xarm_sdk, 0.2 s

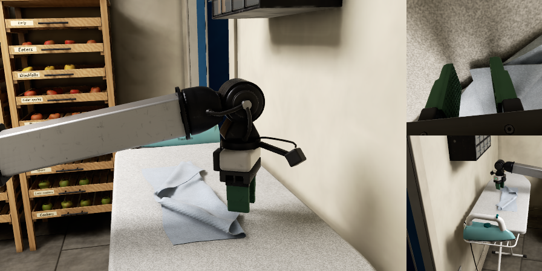R 988 -55 912, 1 0 -100, -51 -86 0, 35. Camera 794 -719 1201, 18 96 -23, 98 -19 -3
arm.set_servo_cartesian([988.0, -54.6, 911.7, -179.8, -0.4, -30.3])
arm.set_gripper_position(320)

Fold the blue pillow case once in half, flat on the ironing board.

arm.set_servo_cartesian([992.4, -54.1, 895.8, -179.8, -0.4, -28.3])
